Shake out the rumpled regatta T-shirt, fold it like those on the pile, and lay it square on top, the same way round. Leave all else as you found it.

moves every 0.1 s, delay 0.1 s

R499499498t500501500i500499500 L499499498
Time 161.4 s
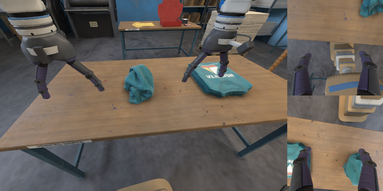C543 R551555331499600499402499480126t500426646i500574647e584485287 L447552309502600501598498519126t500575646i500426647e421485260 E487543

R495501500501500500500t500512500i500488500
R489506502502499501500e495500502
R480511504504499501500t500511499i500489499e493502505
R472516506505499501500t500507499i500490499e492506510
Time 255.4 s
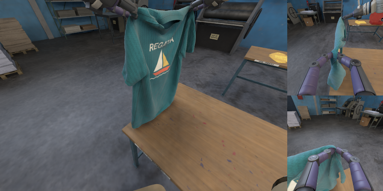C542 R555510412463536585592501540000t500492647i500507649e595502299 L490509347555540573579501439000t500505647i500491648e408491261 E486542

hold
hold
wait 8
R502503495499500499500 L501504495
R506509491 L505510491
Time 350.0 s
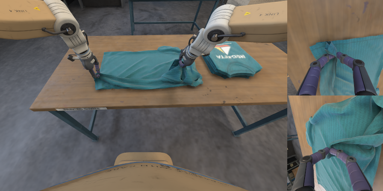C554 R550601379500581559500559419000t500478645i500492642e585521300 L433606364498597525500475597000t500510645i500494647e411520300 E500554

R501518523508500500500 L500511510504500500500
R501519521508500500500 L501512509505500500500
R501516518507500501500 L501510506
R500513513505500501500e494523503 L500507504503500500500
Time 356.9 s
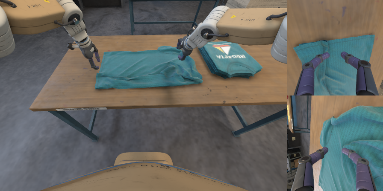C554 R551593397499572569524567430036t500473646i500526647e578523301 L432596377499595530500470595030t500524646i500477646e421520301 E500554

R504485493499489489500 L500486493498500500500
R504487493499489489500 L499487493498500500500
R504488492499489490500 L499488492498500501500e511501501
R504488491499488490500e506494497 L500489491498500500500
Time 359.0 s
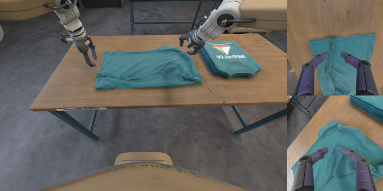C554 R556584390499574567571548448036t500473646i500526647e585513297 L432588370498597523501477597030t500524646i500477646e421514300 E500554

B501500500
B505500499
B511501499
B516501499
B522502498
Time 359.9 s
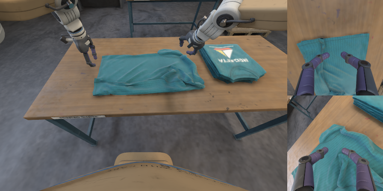C554 R556584390499574567571548448036t500473646i500526647e585514299 L432588370498597523501477597030t500524646i500477646e421514302 E500554

B540503496
B541503496
B542503496
B542503496
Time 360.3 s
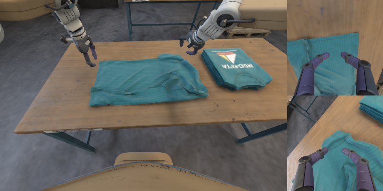C554 R556584390499574567571548448036t500473646i500526647e585514299 L432588370498597523501477597030t500524646i500477646e421514302 E500554

B541503496
B538502496
B535502496
B531502497
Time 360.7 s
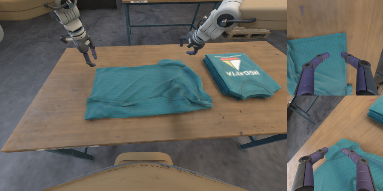C554 R556584389499574567571548448036t500473646i500526647e585513298 L432588370498597523501477597030t500524646i500477646e421514301 E500554

B527502497
B523502498
B517501498
B511501499
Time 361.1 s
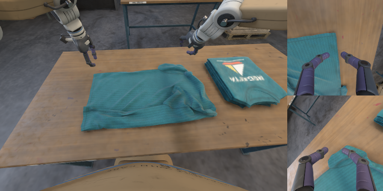C554 R556584389499574567571548448036t500473646i500526647e586513297 L432588370498597523501477597030t500524646i500477646e421514300 E500554

B505500499
hold
hold
hold
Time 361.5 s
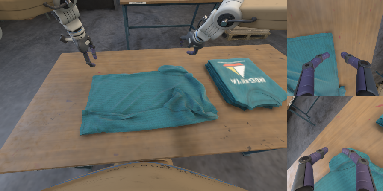C554 R556584389499574567571548448036t500473646i500526647e585513297 L432588370498597523501477597030t500524646i500477646e421514300 E500554

hold
L500499498 B500501497
B502502485
B503504471
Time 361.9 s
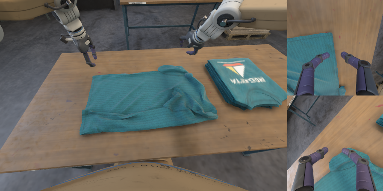C554 R556584390499574567571548448036t500473646i500526647e586513296 L432588370498597523501477597030t500524646i500477646e422514301 E500554

B504506466
B503505475
hold
hold
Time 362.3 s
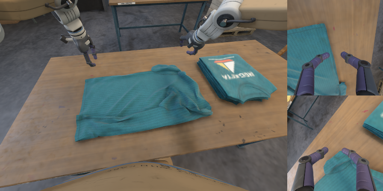C554 R556584390499574567571548448036t500473646i500526647e585513297 L432588370498597523501477597030t500524646i500477646e421514300 E500554

hold
hold
hold
R497502498500497498500t500496500i500504500 L498501497t500503500i500497500
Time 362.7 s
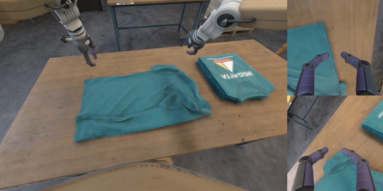C554 R556584390499574567571548448036t500473646i500526647e585513297 L432588370498597523501477597030t500524646i500477646e421514300 E500554

R494505497500494496500t500493500i500507500 L497504495499499500500
R490510497500491494500e495511505 L494508494498498500500
R488513497500489492500e493513506 L493511494497498500500
R487513497500488491500e490511506 L492512494497498499500
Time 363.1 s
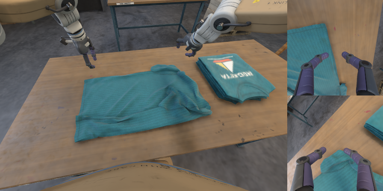C554 R552588389498575567580541457049t500467646i500532647e584516298 L430592369498598521499479598035t500526646i500475646e421516301 E500554

R487511497500487491500e491510505 L492511493497498499500
R487510498500487491500e492513505 L491511493497497500500
R488511498500488491500 L491511492497497500500
R488511497500488492500 L492511492497498500500
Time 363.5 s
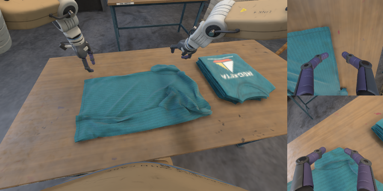C554 R547593389496575566591530472050t500466646i500533647e581520300 L427597367498599516495484599035t500526646i500474646e420519301 E500554

R487512496500488492500 L492512492497498500500
R487513497500487491500e488512505 L493513492497497500500
R488513497500488491500e490514504 L493512492497497500500
R488512497499488492500 L492512492497498499500
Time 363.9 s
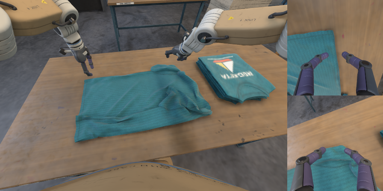C554 R542600388494576564598518489050t500466646i500533647e578523301 L423602365498599511491488599035t500526646i500474646e420523302 E500554

R487511498500487492500 L492511492498498499500
R487512498500487491500e486514504 L492511491498498500500
R488512497500488491500e487514503 L492510492497498500500
R490510497500490493500 L494508494497498500500
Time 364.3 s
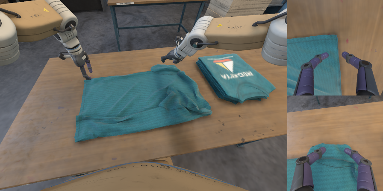C554 R536605388492578562600505507050t500466646i500533647e573527303 L420607363498600508489492599035t500526646i500474646e420527303 E500554

R492507497500492495500 L496506495
R496503498500496497500
L499500496500499500500
L500499496
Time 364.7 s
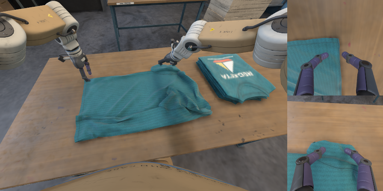C554 R534607388491578562599500514050t500466646i500533647e571528303 L419609363498600506487494599035t500526646i500474646e421528303 E500554

hold
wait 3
L501499496
hold
hold
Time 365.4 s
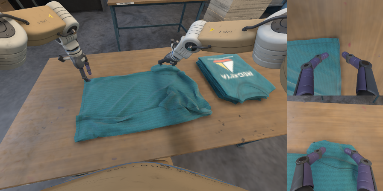C554 R534607388491578562599500514050t500466646i500533647e571528303 L419609362498600506487494599035t500526646i500474646e420529303 E500554

hold
R500501500 L500501496
R500504502 L500503497
R500508503 L499506497
R501510503e495520502 L499508497
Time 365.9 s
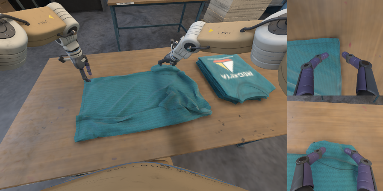C554 R534609389491578562599500514050t500466646i500533647e569530303 L419611363498600506487494599035t500526646i500474646e421530303 E500554

R500512504e492522502 L499509496
R500513505e487519501 L500508497
R499510504 L500507497
R500507502 L500505497
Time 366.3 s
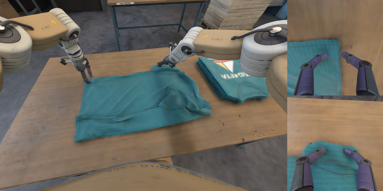C554 R533615391491579561599500514050t500466646i500533647e566537303 L418615363498600506487494599035t500526646i500474646e421533303 E500554

L500502497
R500500498
hold
hold
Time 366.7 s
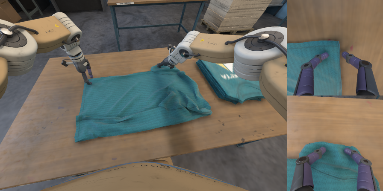C554 R533616392491578562599500514050t500466646i500533647e566538303 L418616363498600506487494599035t500526646i500474646e421534303 E500554

hold
hold
R502499498
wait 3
R501499497
R501501497
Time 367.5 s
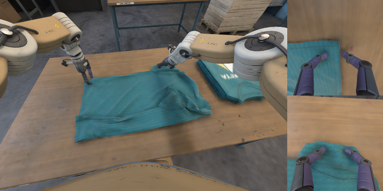C554 R533616392491578562599500514050t500466646i500533647e566538303 L418616363498600506487494599035t500526646i500474646e421534303 E500554

R501503498
R501504498
R500504498
R501498498
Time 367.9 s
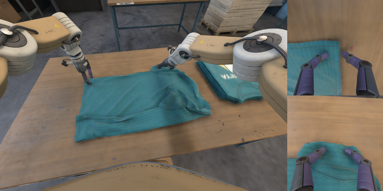C554 R533618392491578562599500514050t500466646i500533647e566539304 L418616363498600506487494599035t500526646i500474646e421534304 E500554

hold
hold
Rt500500499
hold
Ri500500499
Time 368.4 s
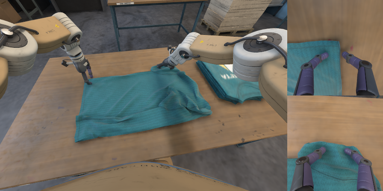C554 R533617392491578562599500514050t500466645i500533646e566539303 L418616363498600506487494599035t500526646i500474646e421534303 E500554

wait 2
Rt500501500i500501500 L501499496
L501501496
Rt500501501 L501502496
L500502496
Ri500501501 L500502496i500499501
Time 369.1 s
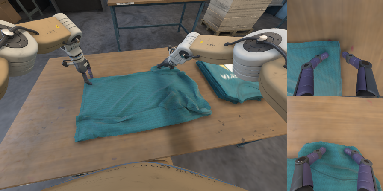C554 R533617392491578562599500514050t500467646i500533646e566539303 L418617363498600506487494599035t500526646i500475646e421534304 E500554

L501503496
Ri500500501 L500498497
hold
Li500497501
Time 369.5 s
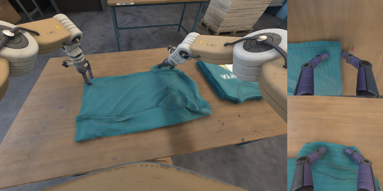C554 R533617392491578562599500514050t500467646i500533647e565539304 L418617363498600506487494599035t500526646i500475646e421534304 E500554

Li500498501
hold
Rt500500499 Li500498501
Rt500506500i500494500 Lt500495500i500504500
R500499498t500505500 L501501496i500505500
Rt500505500 Lt500495500
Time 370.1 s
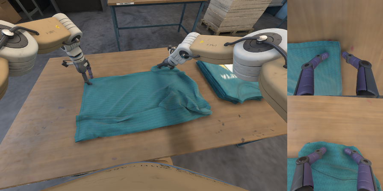C554 R533617392491578562599500514043t500470646i500530647e565539304 L418617363498600506487494599030t500523646i500477646e421534304 E500554

Rt500505500i500494500 Lt500495500i500505500
Rt500506500i500494500 Lt500495500
Ri500494500 Lt500495500i500504500
Rt500506500i500494500 Lt500495500i500504501
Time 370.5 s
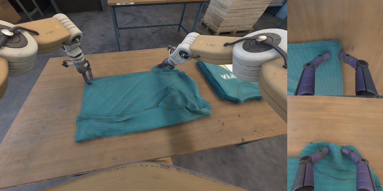C554 R533617392491578562599500514032t500476646i500524647e565539304 L418617363498600506487494599019t500517646i500481646e421534304 E500554

Rt500506500i500494500 Lt500495500
Rt500506500i500494500 Lt500495500i500504501
Rt500506500i500494500 Lt500495500i500504500
Rt500506499i500494499 Lt500495500i500505500
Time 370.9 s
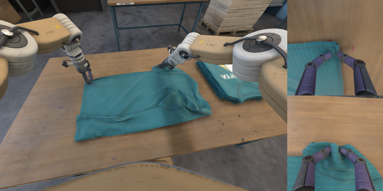C554 R533617392491578562599500514019t500482647i500518647e565539304 L418617363498600506487494599009t500511646i500485646e421534304 E500554

Rt500506499i500493499 Lt500495500i500505500
Rt500506500i500494500 Lt500495500
Rt500505500i500495500 Lt500495500i500504501
Rt500505500i500495500 Lt500495500i500504501
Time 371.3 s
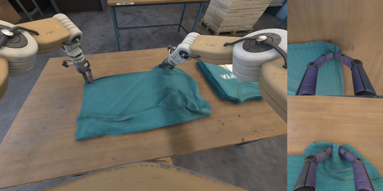C554 R533617392491578562599500514008t500487647i500512647e565539304 L418617363498600506487494599001t500506647i500489646e421534304 E500554

Rt500507499i500494499 Li500501500
R501500499t500507499i500493499 Lt500489495i500515494
Rt500502499i500493499 Lt500480489i500528485
Rt500507497i500491496 Lt500474483i500536477
Rt500517492i500477488
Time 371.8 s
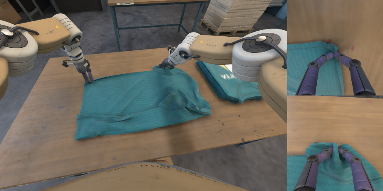C554 R533617392491578562599500514004t500489647i500509647e565539304 L418617363498600506487494599000t500504646i500489646e421534304 E500554

Rt500526486i500467479 Lt500475484i500535478
Rt500528484i500464476
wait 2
R501493497 L500496497
R501486496 L500492496501500500500
R502478495 L500486495502500501500
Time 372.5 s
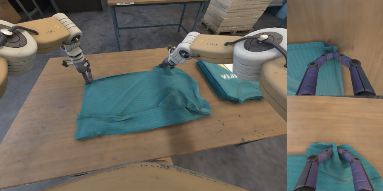C554 R533615392491578562599500514002t500490647i500509647e566537303 L418616363498600506487494599000t500504646i500489646e420533303 E500554

R502474493 L500482493503500501500
R503473491501500500500 L500481491503500501500
R502474489502500500500 L499482491503500500500
R504476486503500501500 L500484490503500500500
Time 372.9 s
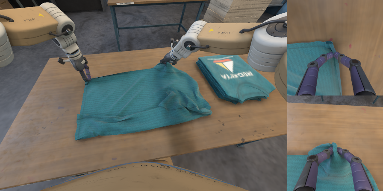C554 R534605389491577563599500514002t500490647i500509647e572529303 L418609361497599511487489599000t500504646i500489646e411525301 E500554

R505477483504500501500 L501486490504501501500
R504482484503500501500 L502488490503500501500
R503486486502500500500 L501490491503500500500
R502492492501500500500 L501494494
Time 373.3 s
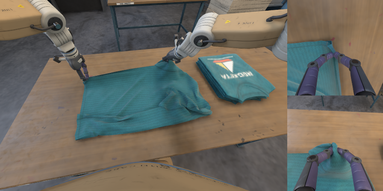C554 R535597383491574567599500514002t500490647i500509647e580522301 L418604358496599516488484598000t500504646i500489646e403521298 E500554

hold
hold
hold
hold
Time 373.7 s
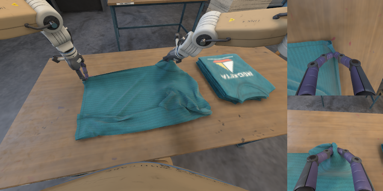C554 R535597382490574567599500514002t500490647i500509647e580522301 L418604358497599516488484598000t500504646i500489646e402521298 E500554

hold
hold
L500498499
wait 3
L502503496497500500500t500480487i500531482
L504507493494500500500t500499496i500511493
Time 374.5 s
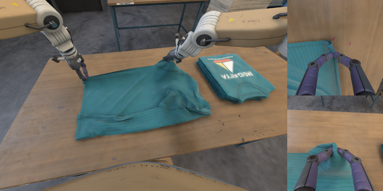C554 R535597382490574567599500514002t500490647i500509647e580522301 L418604358497599516488484598000t500504646i500489646e403521298 E500554

L505512491491500499500t500522500i500486500
L505515492491499498500t500528500i500476501
L504517494493500499500t500528501i500472502
R500498498 L502517497497500500500t500514500i500484501
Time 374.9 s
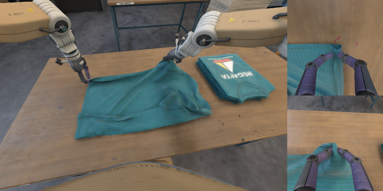C554 R535597382491574567599500514002t500490647i500509647e580522301 L420610355499600503487496599034t500526646i500476646e412526301 E500554

L501514498i500494500
L501511497
L501506497
hold
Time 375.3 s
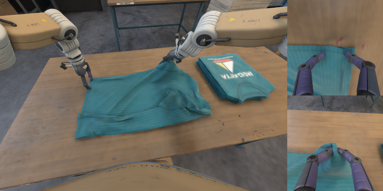C554 R535597382491574567599500514002t500490647i500509647e580522301 L421616355498600502487498599053t500535646i500466647e412530302 E500554

hold
L500499497
hold
hold
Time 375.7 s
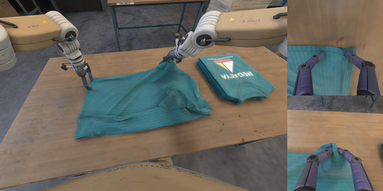C554 R535597382490574567599500514002t500490647i500509647e580522301 L420617355498600502487498599053t500535646i500466647e412530302 E500554

L500500497
L500501497
L501502498
L501502498
L501503497t500499500
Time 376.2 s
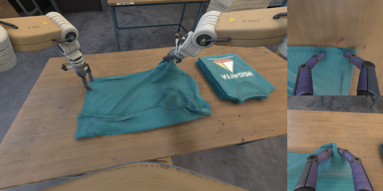C554 R535597382490574567599500514002t500490647i500509647e580522301 L420617355498600502487498599053t500535646i500466646e412530302 E500554

L500504497i500501500
L500498498
hold
Li500500501
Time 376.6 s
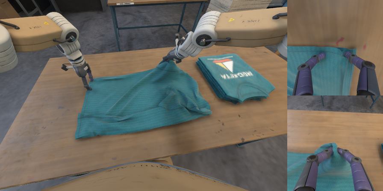C554 R535597382490574567599500514002t500490647i500509647e580522301 L420617355498600502487498599051t500534646i500466646e413530302 E500554

hold
hold
hold
L501495498t500497499i500505499
L501489498t500490498i500514497
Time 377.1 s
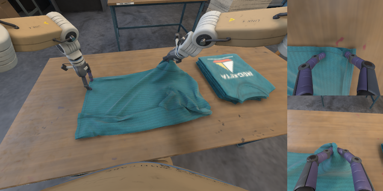C554 R535597382490574567599500514002t500490647i500509647e580522301 L420617355498600502487498599050t500534646i500467647e413530302 E500554

L501485500t500484496i500523494
L501484502t500485497i500520495
L501490505t500506502i500491502
L501502496t500512503
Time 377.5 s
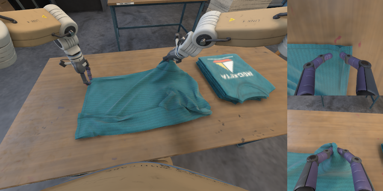C554 R535597382491574567599500514002t500490647i500509647e580522301 L421612357498600502487498599018t500520643i500485643e416528302 E500554

hold
hold
hold
hold
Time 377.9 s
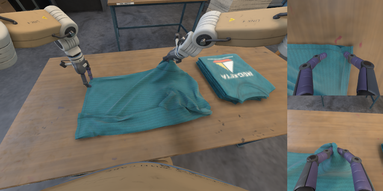C554 R535597382490574567599500514002t500490647i500509647e580522301 L421613356498600502487498599045t500531646i500469646e414528302 E500554

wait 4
L500500497
L500501496
L500502496
L500503497
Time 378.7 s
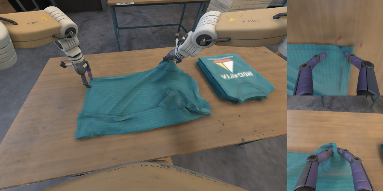C554 R535597382490574567599500514002t500490647i500509647e580522301 L421614355498600502487498599045t500532646i500469646e413529302 E500554

L500503498
L501502498
hold
hold
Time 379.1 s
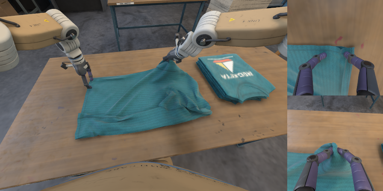C554 R535597382490574567599500514002t500490647i500509647e580522301 L421615356498600502487498599045t500532646i500469646e414530302 E500554

L500494497
L500490498
L500488500
L501490503
